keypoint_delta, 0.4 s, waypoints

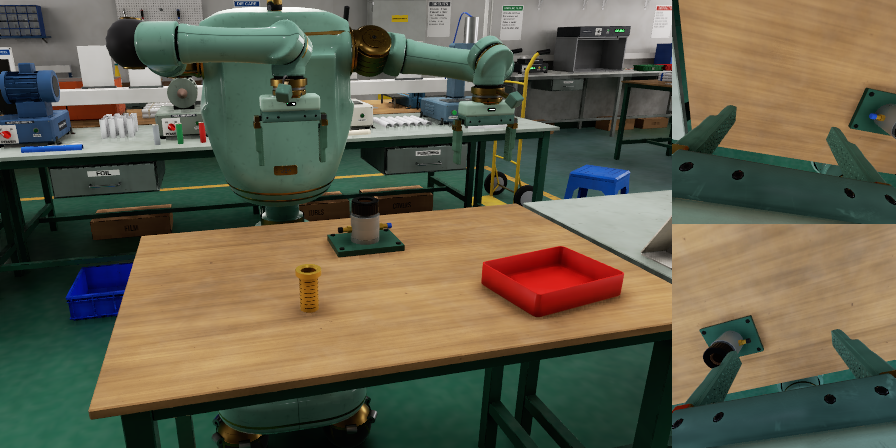R -90 222 1047, 0 100 0, -98 0 -20, 110. L 323 254 1178, 0 100 0, -98 0 -20, 110. Base. Camera 1243, 0 33 95, 100 1 0

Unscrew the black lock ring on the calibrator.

R503498504499501498499500498 L503501504499499498499499498 B460538536
